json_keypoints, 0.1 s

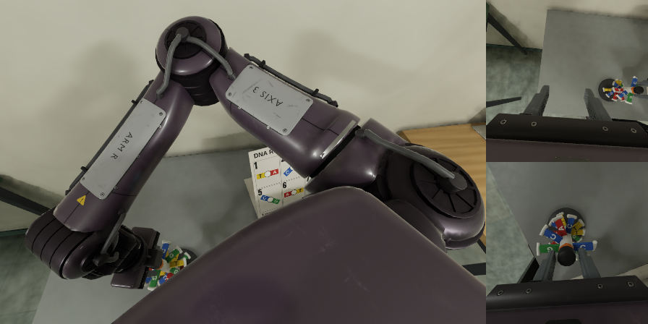R 298 94 238, 1 -1 -100, 73 -69 1, 39. L 412 358 439, 40 -23 -89, -50 -87 0, 60. Base. Head -38 56. Camera 111 -40 787, 44 -35 -83, -62 -79 0
{"right": {"points": [296.0, 94.8, 357.7, 276.2, 114.0, 237.3, 318.9, 73.8, 238.1]}, "left": {"points": [364.2, 385.3, 545.6, 391.9, 323.8, 438.7, 431.4, 392.9, 438.7]}, "base": [0.0, 0.0, 0.000], "head": [-0.664, 0.979]}

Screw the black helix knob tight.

{"right": {"points": [295.9, 95.8, 357.1, 278.1, 112.9, 236.7, 316.4, 76.8, 237.5]}, "left": {"points": [364.0, 385.2, 545.6, 391.8, 323.6, 438.7, 431.3, 392.7, 438.8]}}
